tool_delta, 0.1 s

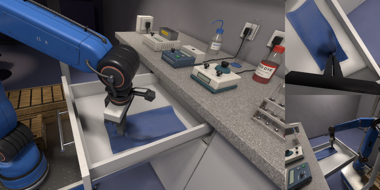R -27 444 395, 3 99 15, -26 16 -95, 4. Camera 1253, 6 58 81, 99 -11 0

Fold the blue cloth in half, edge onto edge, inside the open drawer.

R503516513501501507496
